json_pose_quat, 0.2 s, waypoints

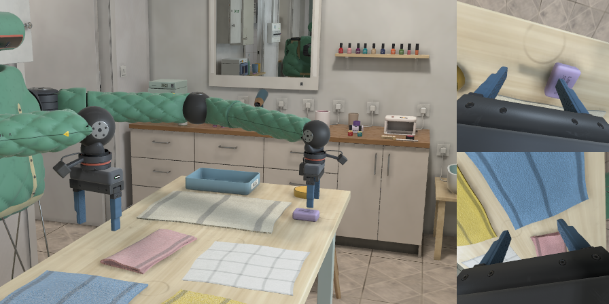R 676 -392 162, 0 0 -100, -99 16 0, 85. L 1025 302 46, -1 0 -100, 0 -100 0, 89. Camera 1322 -1441 582, -31 93 -21, 95 32 0
{"right": {"position": [0.676, -0.392, 0.162], "rotation": [0.001, 0.647, -0.763, -0.001], "gripper": 0.085}, "left": {"position": [1.025, 0.302, 0.046], "rotation": [0.001, -1.000, 0.000, 0.003], "gripper": 0.089}}

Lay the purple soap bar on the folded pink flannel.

{"left": {"rotation": [0.001, -1.000, -0.001, 0.003]}}
